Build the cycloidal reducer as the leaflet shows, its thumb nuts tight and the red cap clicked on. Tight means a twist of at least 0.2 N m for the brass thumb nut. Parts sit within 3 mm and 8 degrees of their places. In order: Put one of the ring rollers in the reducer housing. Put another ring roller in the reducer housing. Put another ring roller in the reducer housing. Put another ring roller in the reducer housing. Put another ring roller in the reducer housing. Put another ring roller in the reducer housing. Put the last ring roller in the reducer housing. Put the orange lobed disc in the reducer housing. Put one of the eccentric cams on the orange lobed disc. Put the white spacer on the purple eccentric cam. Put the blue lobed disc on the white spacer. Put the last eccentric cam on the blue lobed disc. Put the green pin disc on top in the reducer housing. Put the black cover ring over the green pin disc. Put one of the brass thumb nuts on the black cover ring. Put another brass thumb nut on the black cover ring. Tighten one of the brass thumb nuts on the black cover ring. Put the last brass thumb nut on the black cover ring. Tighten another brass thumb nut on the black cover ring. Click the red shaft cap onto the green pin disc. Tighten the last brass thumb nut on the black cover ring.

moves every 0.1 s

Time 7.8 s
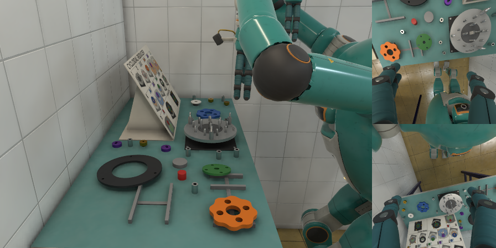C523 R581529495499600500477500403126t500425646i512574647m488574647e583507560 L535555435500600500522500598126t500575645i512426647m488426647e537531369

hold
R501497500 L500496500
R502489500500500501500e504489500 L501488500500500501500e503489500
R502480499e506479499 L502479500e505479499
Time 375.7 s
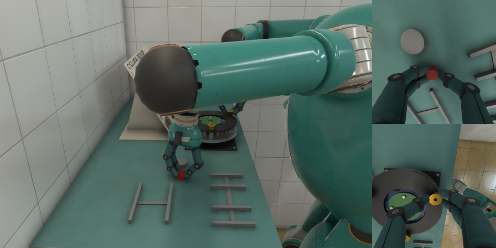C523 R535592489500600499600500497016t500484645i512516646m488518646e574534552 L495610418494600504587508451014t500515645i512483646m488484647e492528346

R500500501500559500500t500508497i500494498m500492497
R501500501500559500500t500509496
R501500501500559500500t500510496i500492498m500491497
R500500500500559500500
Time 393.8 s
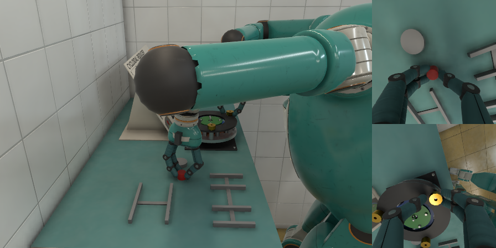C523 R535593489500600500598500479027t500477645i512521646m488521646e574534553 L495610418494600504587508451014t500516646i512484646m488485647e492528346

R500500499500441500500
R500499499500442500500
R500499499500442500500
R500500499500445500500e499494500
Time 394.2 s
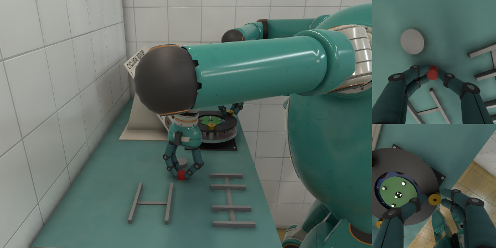C523 R535592489501600500579499562027t500477645i512522646m488521646e574533552 L495610418493600504587508451014t500516646i512484646m488485647e492528346

R500500499500465500500
hold
hold
hold
Rt500507500i500493500m500492500
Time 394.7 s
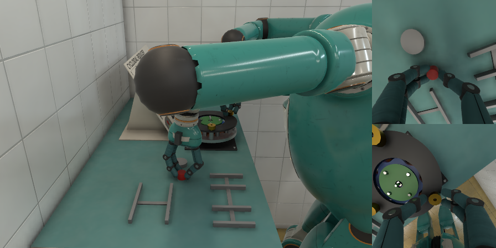C523 R535592488501600500564499577027t500478645i512522646m488521646e574532552 L495610418493600504587508451014t500516646i512484646m488485647e492528346

R500500500500504500500t500511500i500489500m500489500
R500500500500524500500t500506500i500495500m500496500
R500500500500545500500t500505497i500497498m500495497
R500501501500555500500t500515492i500491495m500486493
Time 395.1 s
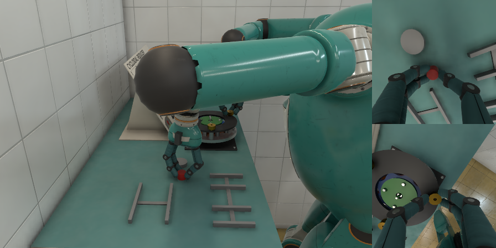C523 R535592489501600500592499540017t500483645i512516646m488518647e574532552 L495610418493600504587508451014t500516646i512484646m488485647e492528346

R500501501500557501500t500525485i500483491m500478489
R500500501500557501500t500524487i500484493
R500499501500557500500t500525487i500482493m500477490
R500499500500557500500m500477491
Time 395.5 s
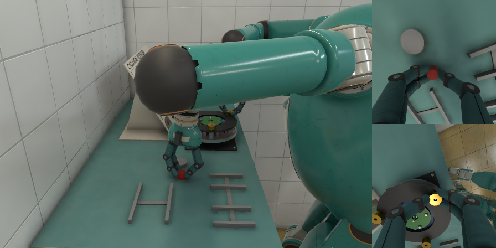C523 R536593489500600500590500456014t500485644i512514645m488517646e575535553 L495610418493600504587508451014t500516646i512484646m488485647e492528345

R500499500500557500500e500500500
R500499500500557500500
R500499500500557500500
R500499500500557500500
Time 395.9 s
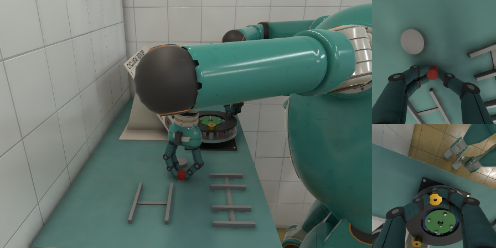C523 R536593489500600500525500403014t500485644i512514645m488517646e575536553 L495610418493600504587508451014t500516646i512484646m488485647e492528345

R500499500500557500500
R500499500501557500500
R500499500501557500500
R499499500500557501500
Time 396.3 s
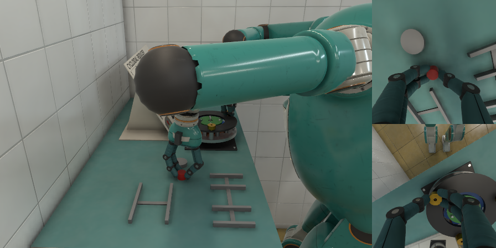C523 R537593489500600500443500418014t500485644i512514645m488517646e575538553 L495610418493600504587508451014t500516646i512484646m488485647e492528345

R499499500500556501500e500501500
R499499500501557500500
R499499500501557500500
R498499501500557500500
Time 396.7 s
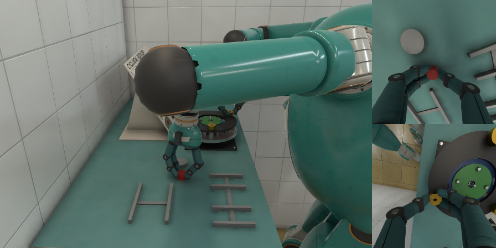C523 R536593488500600501401500489014t500484644i512514645m488516646e575539552 L495610418493600504587508451014t500516646i512484646m488485647e492528345

R498499501500557500500
R499499501500557500500
R499500501500557500500
R499500501500557500500
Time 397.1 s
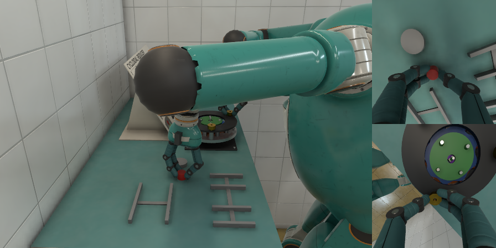C523 R536593488500600500427500568014t500484644i512514645m488516646e575542552 L495610418493600504587508451014t500516646i512484646m488485647e492528345

R499499501500558500500e500502499
R499499501500557499500
R499500501500553499500
R500499501500533500500
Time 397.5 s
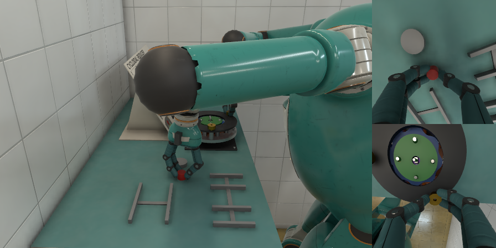C523 R535593488501600500498500600014t500484644i512514645m488516646e575544551 L495610418493600504587508451014t500515646i512484646m488485647e492528345

R500499501501512500500
hold
hold
Rt500522490i500486495m500481492
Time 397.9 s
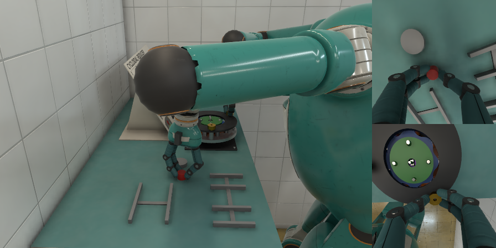C523 R535593488501600500503500600014t500484644i512513645m488516646e574544551 L495610418494600504587508451014t500516646i512484646m488485647e492528345

R500500501500496500500t500509496i500494498m500492497
R501500501500480500500t500499500i500501500m500501500
R501499501499463500500t500498500i500502500m500502500
R501500501499455500500t500498500i500503500m500503500
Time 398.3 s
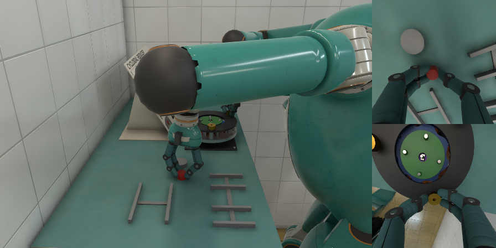C523 R535593488500600500465500594019t500481645i512515645m488518646e575543551 L495610418494600504587508451014t500516646i512484646m488485647e492528345

R501500501500453500500
R501500501500453500500
R501500501500453500500t500501499
R501500500500453500500
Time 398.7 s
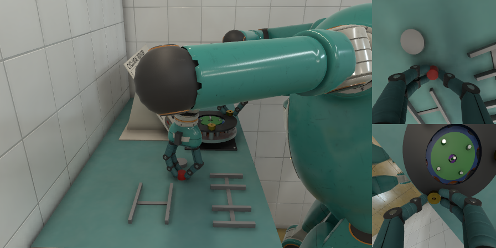C523 R536593489500600500412500548022t500480644i512517646m488520646e575542552 L495610418494600504587508451014t500516646i512484646m488485647e492528346

R500500500500457500500t500501499e500492501
R500500501500473500500
hold
R500500500t500502500
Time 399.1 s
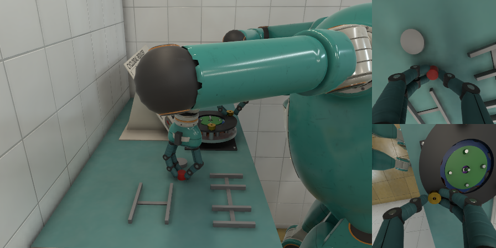C523 R536593489500600500402500518022t500480644i512518646m488520646e575540552 L495610418494600504587508451014t500515646i512484646m488485647e492528346

hold
Rt500497501i500502501m500497500
Rt500497501m500494500
R499499499500503500500t500508498i500494499m500493498
R499499499500515500500t500520492i500484494m500486494
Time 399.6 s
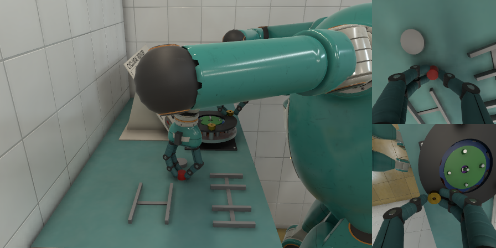C523 R536593488500600501403500522019t500480645i512517646m488516646e575540552 L495610418494600504587508451014t500516646i512484646m488485647e492528346

R500500500500529500500t500528486i500478490m500481491
R499500500500536500500t500526487i500481492
R499500500500534500500t500521491i500485494m500485494
R499500500500521500500t500519492i500486495m500486495
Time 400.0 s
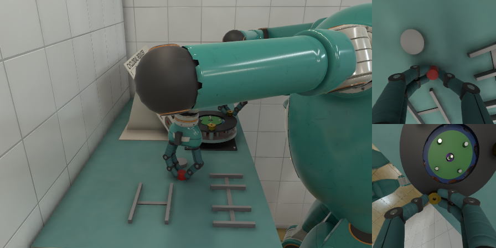C523 R536593488501600500424500565016t500482644i512515645m488515645e575541552 L495610418493600504587508451014t500516646i512484646m488485647e492528346

Rt500522490i500484494m500484494
R499500500500501500500t500525489i500482493m500482493
Rt500526487i500481492m500481492
R499500500500504500500
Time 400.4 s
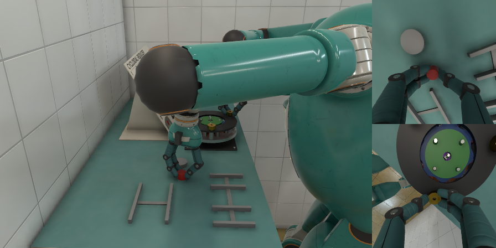C523 R536593488501600500427500568015t500482644i512515645m488514645e575541552 L495610418493600504587508451014t500516646i512484646m488485647e492528346

R499500499500523500500
R499500499500539500500
R499500499500529500500
R499500500500511500500t500523489i500484493m500482492
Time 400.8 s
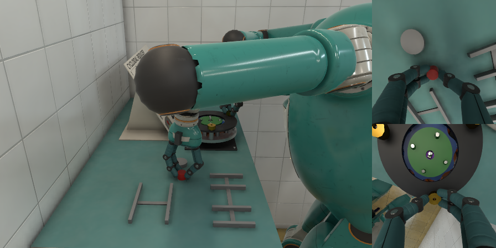C523 R536593488501600500459500591015t500483644i512514645m488515645e575543551 L495610418494600504587508451014t500516646i512484646m488485647e492528346

Rt500517493i500489496m500487495
Rt500520491i500487495m500484494
R499500500500504500500t500524488i500483493m500481492
R499500500500523500500t500519492i500487495m500485494
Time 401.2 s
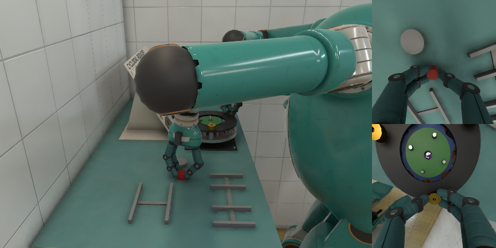C523 R536593488501600500466500594015t500483644i512514645m488515646e575543551 L495610418493600504587508451014t500516646i512484646m488485647e492528346

R499500500500540500500t500520491m500484493
R499500500500530500500t500523489i500485493m500482492
R499500500500511500500t500525487i500482492m500480490
hold
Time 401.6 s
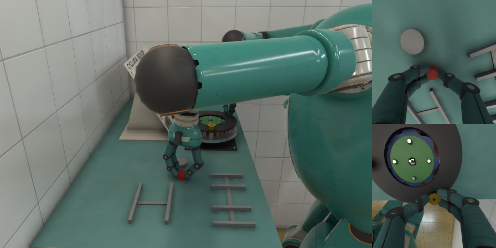C523 R536593488501600500500500600014t500483644i512513645m488515645e575544551 L495610418493600504587508451014t500516646i512484646m488485647e492528346

Rm500480491
Rt500519492i500487495m500485494
Rt500507498i500495499m500495499
R499500500500496501500t500499500i500501500m500501500
R500500500500475501500t500498500i500502500m500502500
R501500500500453500500t500498500i500502500
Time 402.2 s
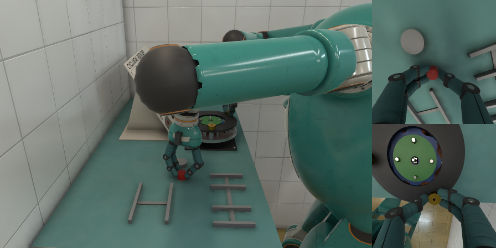C523 R535593488500600500485500599019t500481644i512516646m488517646e575544551 L495610418493600504587508451014t500516646i512484646m488485647e492528346

R501500501500444499500
R501500501500442500500i500500499e500491503
R501500501500442500500t500500499
R501500501500442500500
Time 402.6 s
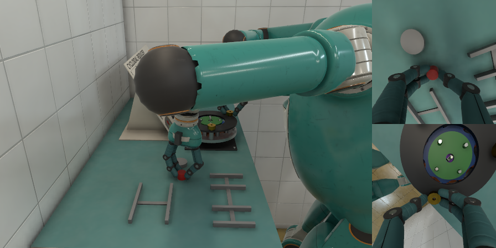C523 R536593488500600501415500552021t500479644i512517645m488518646e575541552 L495610418494600504587508451014t500515646i512484646m488485647e492528345

R500500501500442500500t500501499
R500500501500442500500i500499500
R500500501500442500500
R500499501500442500500
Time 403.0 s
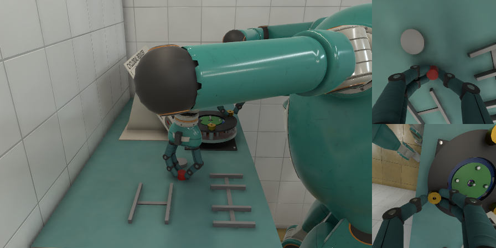C523 R536593489500600500405500468021t500480644i512518645m488518646e575539553 L495610418493600504587508451014t500516646i512484646m488485647e492528345

R500500500500442500500
R499500500500441500500t500501500i500497499
R499500501500441500500
R499500501500442500500e499492500
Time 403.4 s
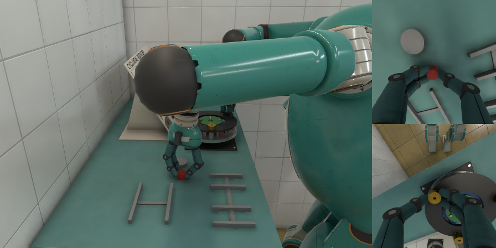C523 R536593489499600500465500406021t500480644i512518646m488518646e575537553 L495610418493600504587508451014t500516646i512484646m488485647e492528345

R499500501500442500500t500501500i500497499
R499500500500446500500i500496499
R500500500500466500500
hold
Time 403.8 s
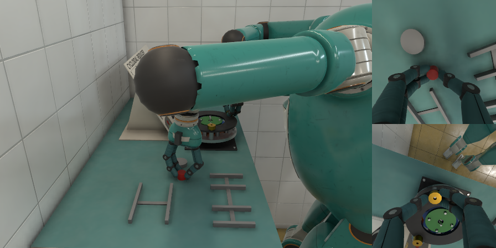C523 R536593489500600499536499407020t500481644i512518646m488518646e575535553 L495610418493600504587508451014t500515646i512484646m488485647e492528345

Ri500495499
hold
Rt500500502i500500501m500498501
Rt500508502i500502501m500497501
R500500501501504500500
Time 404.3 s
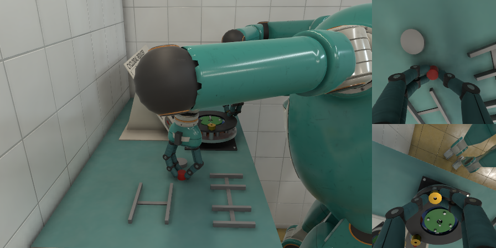C523 R536592489500600500537500407019t500483646i512520647m488517647e575535553 L495610418493600504587508451014t500516646i512484646m488485647e492528345

R500500501500521500500t500499500i500499500m500499500
R501501500500540500500t500507495i500489496m500490496
R502501500500549500500t500518490i500480493m500481492 Li500510496m500508497
R501500500500551500500t500527485i500477490m500476489
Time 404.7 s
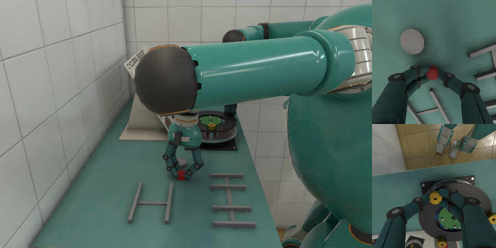C523 R536593489499600500478500402014t500484644i512516646m488515646e575536553 L495610418494600504587508451014t500516646i512484646m488485647e492528345

R500500500500551500500t500523488i500481492m500480491
R500500500500551500500t500517492i500487495m500485494
R500499500500551500500t500520490i500485494m500483493e501500500
R500499500500551500500t500522489i500483493m500481492
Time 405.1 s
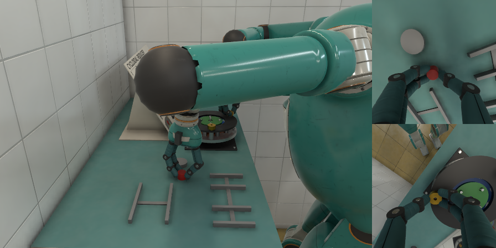C523 R536593489500600500417500445014t500485644i512515645m488516646e575538553 L495610418493600504587508451014t500516646i512484646m488485647e492528345

R499499500500552500500t500525487i500481492m500478490
R499500500500552500500
R498500500500552500500i500483493
R498499501501553500500
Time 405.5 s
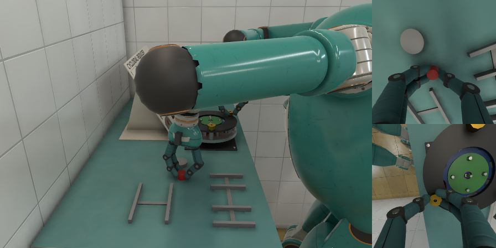C523 R536593487500600500402500518012t500485644i512510644m488518647e575540552 L495610418493600504587508451014t500516646i512484646m488485647e492528345

R498500503501553500500i500488494m500474488
R499500504501549500500i500492496m500472487
R500500505501531500500i500496498
Rt500525486m500468485
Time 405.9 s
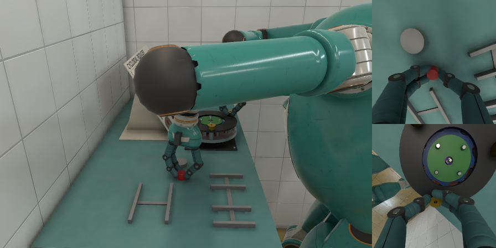C523 R535593487500600500426500567008t500486644i512504642m488519647e574542551 L495610418494600504587508451014t500516646i512484646m488485647e492528345

R502499506500503500500
hold
Rt500519491i500499500m500475490
Rt500507498i500499500m500491498
Rt500499500i500501500m500501500
Rt500498500i500503500m500502500
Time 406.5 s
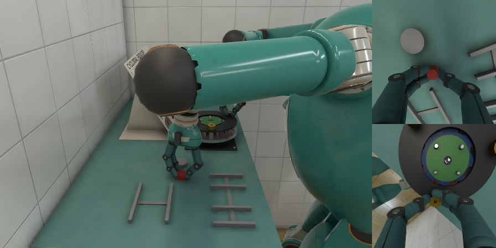C523 R535593487500600499427500568011t500484645i512504643m488521647e574542551 L495610418494600504587508451014t500516646i512484646m488485647e492528345

R502500506501500499500t500497499i500504499m500503499
Rt500497500i500505500m500504500
Rt500493500i500516502m500504500
Rt500492501i500520503m500502500
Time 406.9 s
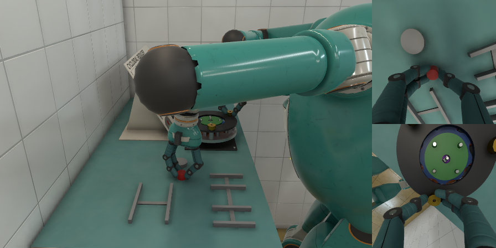C523 R535593488500600500427500568023t500478645i512513644m488524647e575542551 L495610418494600504587508451014t500516646i512484646m488485647e492528346

Rt500492501i500521503
Rt500497501i500513502
R500499499t500500501i500502501
R500497499t500502500i500497501
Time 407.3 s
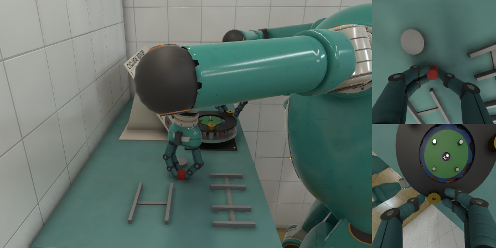C523 R536592488500600500427500568035t500474646i512528646m488524647e575542552 L495610418494600504587508451014t500516646i512484646m488485647e492528346

R501494500
R500490501i500497500
R500489500
R500493499
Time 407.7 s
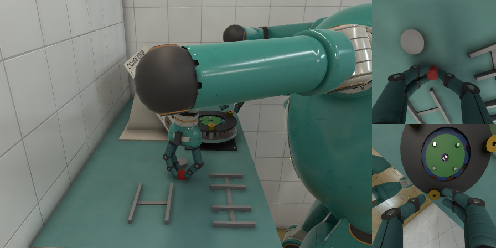C523 R536589488500600500427500568032t500475645i512524647m488524647e574540552 L495610418493600504587508451014t500516646i512484646m488485647e492528346

hold
hold
hold
R499503500500496500500
R499506500500491500500
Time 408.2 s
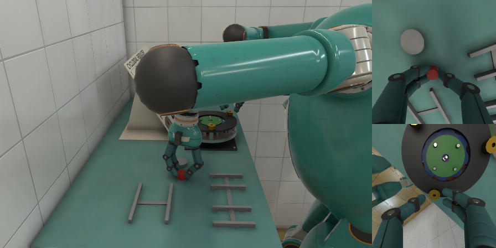C523 R536589488500600500425500566032t500475645i512524647m488524647e574540552 L495610418493600504587508451014t500516646i512484646m488485647e492528346

R500508501500489500500
R500508501500489500500
R500507500500491500500
R500505499500494500500
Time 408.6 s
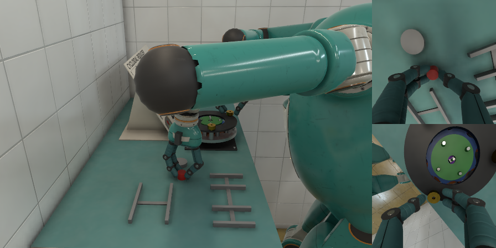C523 R536592488500600500416500554032t500475645i512524647m488524647e575541552 L495610418493600504587508451014t500516646i512484646m488485647e492528346

R500502500500497500500
hold
R500500500
hold
Rt500504500i500496500m500495500
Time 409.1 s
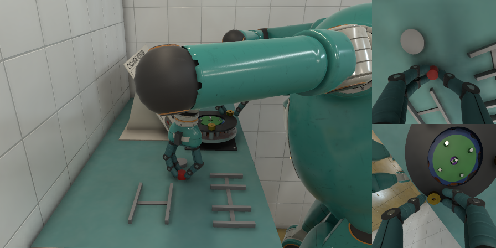C523 R536593488500600500414500551032t500475645i512524647m488524647e575542552 L495610418493600504587508451014t500516646i512484646m488485647e492528346

Rt500512500i500488500m500488500
Ri500488500m500488500
Rt500503499i500498499m500497499
Rt500509495i500495497m500495497
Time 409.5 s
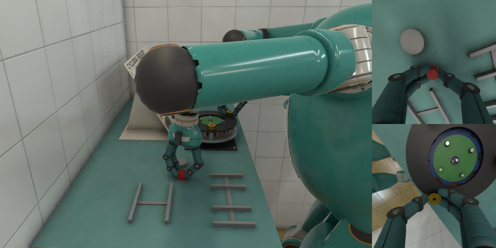C523 R536593488500600500414500551019t500481646i512517647m488516647e575542552 L495610418493600504587508451014t500516646i512484646m488485647e492528346

Rt500520489i500488493m500487493
Rt500527485i500481491m500481491
Rt500525487i500483493
R499499501500503500500t500526487i500482493m500481492
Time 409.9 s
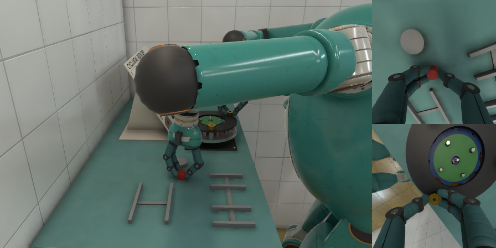C523 R536593488501600500414500552014t500483644i512514645m488515645e575542552 L495610418493600504587508451014t500516646i512484646m488485647e492528346

R499499501500516500500
R499498500500527500500e500498500
R499499501500520501500
R499499502500508500500
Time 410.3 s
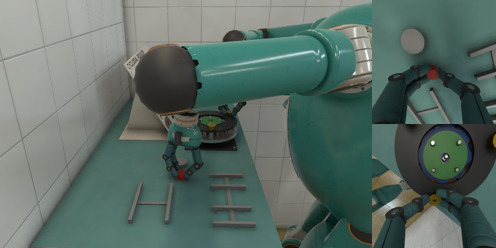C523 R536593488500600500430500572014t500483644i512512645m488516646e575542551 L495610418493600504587508451014t500516646i512484646m488485647e492528345

R500499502i500486494m500478491
hold
R501499502501503500500
R501499502501516500500
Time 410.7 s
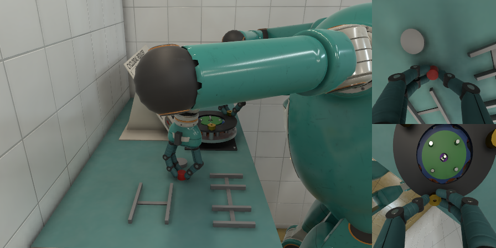C523 R535593488500600500434500576013t500484644i512512645m488517646e574542551 L495610418494600504587508451014t500516646i512484646m488485647e492528346

R501499502500528500500
R501499503500521500500m500476489
hold
Ri500489495
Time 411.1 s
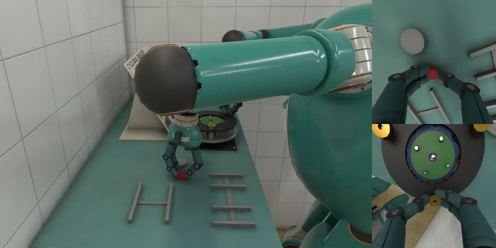C523 R535593488500600500453500588013t500484644i512510644m488518647e574543551 L495610418494600504587508451014t500516646i512484646m488485646e492528346

hold
R503500503500504500500
R502500503500517500500
R502500503500528499500i500490495m500474488
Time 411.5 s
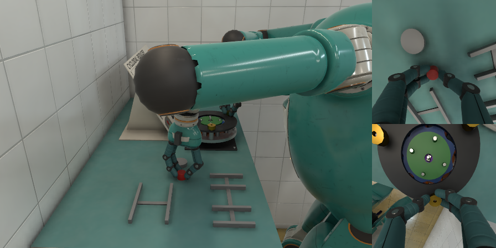C523 R535593488500600500467500594013t500484644i512510645m488518647e575543551 L495610418494600504587508451014t500516646i512484646m488485646e492528346

R502500503500522499500
hold
R502500503501503500500
hold
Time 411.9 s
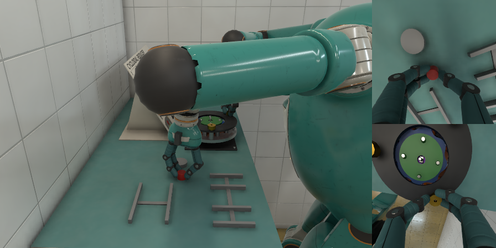C523 R535593488500600500480500598013t500484644i512510644m488518647e575544551 L495610418494600504587508451014t500516646i512484646m488485646e492528346

hold
R502499503500517499500
R502499503500530499500
R503499502500522500500i500492497m500473487
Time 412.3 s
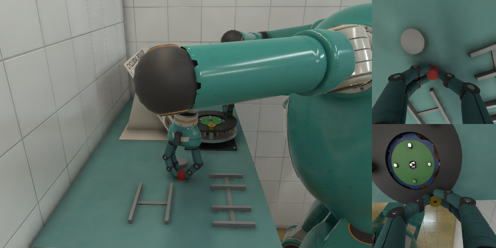C523 R534593488500600500505500600010t500485644i512506643m488518647e575544551 L495610418494600504587507451014t500516646i512484646m488485646e492528346

Ri500496498
hold
hold
Rt500512495i500498499m500485494
R504499501500496499500t500499500i500499500m500499500
